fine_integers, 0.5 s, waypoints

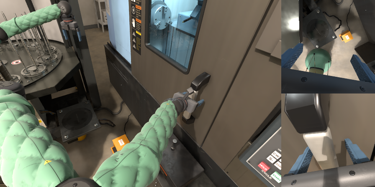R 468 -945 1056, 81 -52 -27, -54 -84 0, 74. L 808 -20 1146, 0 0 -100, 0 -100 0, 110. Camera -176 -834 1580, 74 20 -64, 27 -96 0
46752,-94485,105571,21700,-6339,16531,7424,80776,-2049,114630,-31374,-9,24,11000

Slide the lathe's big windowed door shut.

43081,-91152,105826,21748,-6258,16579,8039,80766,-1594,114609,-31384,-41,10,11000
